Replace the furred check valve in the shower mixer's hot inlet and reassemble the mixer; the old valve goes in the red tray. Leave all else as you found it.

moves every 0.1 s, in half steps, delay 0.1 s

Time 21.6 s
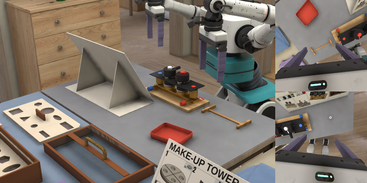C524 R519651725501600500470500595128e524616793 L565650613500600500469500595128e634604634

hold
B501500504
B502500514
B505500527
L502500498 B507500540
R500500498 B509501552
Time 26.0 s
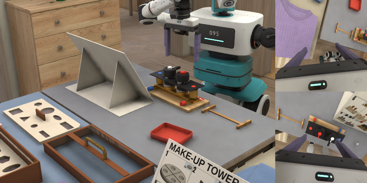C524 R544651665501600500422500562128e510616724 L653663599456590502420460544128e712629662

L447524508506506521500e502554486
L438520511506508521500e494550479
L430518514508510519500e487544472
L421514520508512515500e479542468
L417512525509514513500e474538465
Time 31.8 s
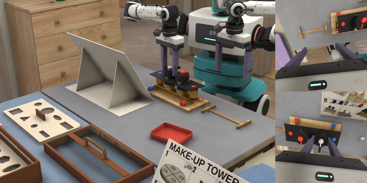C524 R532671678501600500439500579056e494616742 L588660639500600500439500579128e662600644

R497430510 L415502545e420472511
R482448534 L404504552500500500460e410476514
R467480561 L404502552500500502479e407482518
R459514576 L404500552e409488522
R457540582e455526582 L406500550e409494526
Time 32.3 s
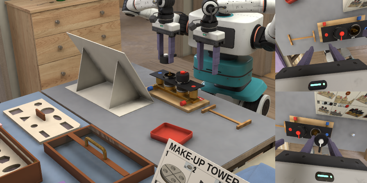C524 R527661688500600499439501579056e492612749 L565661651500600500439500579069e643594647

R457554584e458534586 L408502550500498502500e410500530
R457556584e464538589 L414502549e416504531
R457554582 L440512536e441506522
R457554580 L466522516
R462562572 L487518505
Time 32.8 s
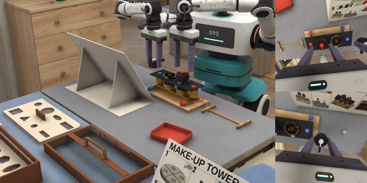C524 R514677713501600499439501579056e481625779 L544663663500600500438500578069e619595655

R467572559
R480576536
R493572513
R500552502
R500528500
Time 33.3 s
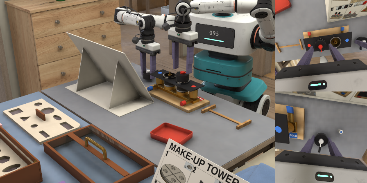C524 R510695721501600501439500579056e480634790 L544664663499600500438500578069e619595655

R500510500
R500502500
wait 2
R500502500500500500520 L500516498
L500532496
L500540496
